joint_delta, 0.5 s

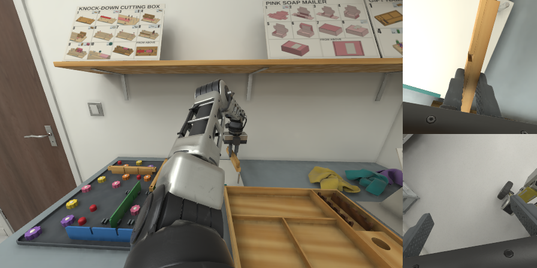R joints 146 53 -123 120 -51 116 -169, 272 -289 252, -32 -34 -88, -73 68 0, 110. L joints -31 128 -32 57 -22 64 34, 330 692 127, 1 8 -100, 99 -14 0, 17. Torso joints 389. Base. Head 80 18. Camera 56 92 447, 17 94 -31, 98 -17 0

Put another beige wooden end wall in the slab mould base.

R500500500500500500500500 L442484561452495505450494 B500500500 E500500
